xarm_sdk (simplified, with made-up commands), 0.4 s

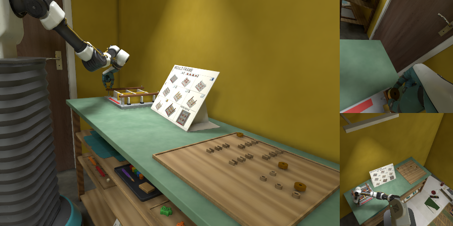R 509 -364 877, -1 -1 -100, 42 91 -1, 11, tips 14 28 124, 15 65 125, 7 44 73, -10 40 65, -21 39 58. Base. Camera -1021 -608 1126, 96 -11 -27, -10 -99 5
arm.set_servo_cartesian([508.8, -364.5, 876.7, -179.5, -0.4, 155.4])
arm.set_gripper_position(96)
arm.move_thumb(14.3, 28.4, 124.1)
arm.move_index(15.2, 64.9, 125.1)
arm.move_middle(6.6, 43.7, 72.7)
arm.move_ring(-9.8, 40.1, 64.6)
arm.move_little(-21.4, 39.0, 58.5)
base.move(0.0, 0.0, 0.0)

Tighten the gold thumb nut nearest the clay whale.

arm.set_servo_cartesian([508.4, -364.2, 877.5, -179.8, -0.3, 107.5])
arm.set_gripper_position(0)
arm.move_thumb(19.2, 57.3, 112.7)
arm.move_index(20.1, 35.0, 112.3)
arm.move_middle(6.6, 43.7, 68.7)
arm.move_ring(-9.8, 40.1, 60.7)
arm.move_little(-20.5, 39.6, 54.6)
base.move(0.1, 0.0, 0.0)
